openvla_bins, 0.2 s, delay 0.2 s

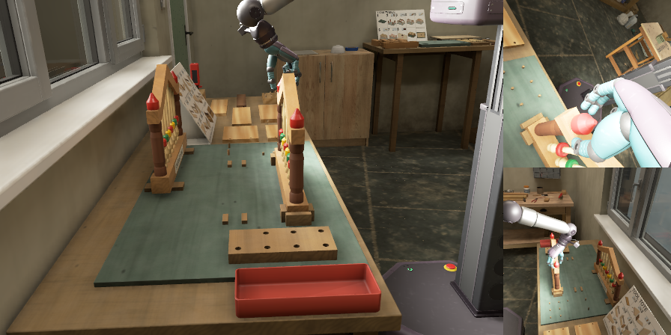R 94 -250 1353, 2 97 23, 88 -13 45, 44, tips 15 17 124, 23 76 125, 7 76 126, -10 40 66, -21 39 60. Base. Camera 510, -3 -94 -35

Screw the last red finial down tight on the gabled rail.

128 127 128 123 46 105 117 128 128 128 128 128 128 128 128 128 128 128 128 128 128 128 128 128 128
